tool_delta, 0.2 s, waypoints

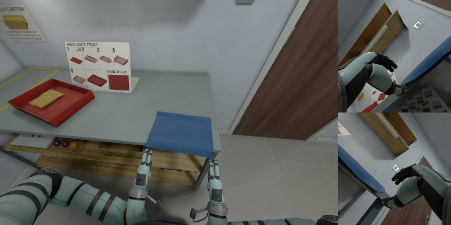R 152 532 191, 12 37 92, 5 -93 37, 48, tips 12 9 105, 18 70 106, 4 69 105. L -93 520 232, 12 42 90, -5 91 -42, 48, tips 13 -9 105, 18 -70 105, 3 -70 105. Base. Head 8 36. Camera 1312, -2 73 68, 100 3 0

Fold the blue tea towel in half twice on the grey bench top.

R501501503500500500501t500500500i500500500m500500500 L499498503500500500501t500500500i500500500m500500500 B500500500
